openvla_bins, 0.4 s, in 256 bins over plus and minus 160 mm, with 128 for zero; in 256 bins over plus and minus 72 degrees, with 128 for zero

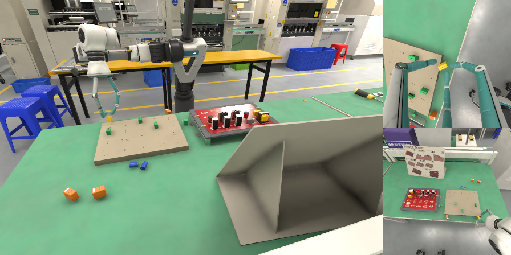R -349 -62 802, 7 95 29, 1 -29 96, 33, tips 0 -38 199, 13 8 199, -14 8 200. Base. Camera 398, 0 -85 -53

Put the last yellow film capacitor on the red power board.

128 139 133 128 129 128 48 128 128 128 128 128 128 128 128 128 128 128 128
